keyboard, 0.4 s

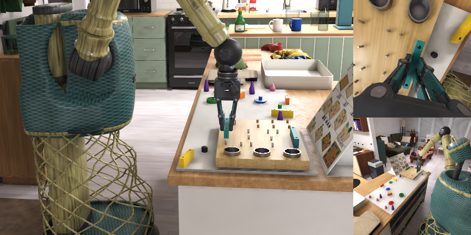R 153 465 1418, 0 100 0, -99 0 13, 14. Base. Camera 562, -1 30 95, 100 2 0

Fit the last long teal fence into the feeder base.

> d1 f20 w1 x14
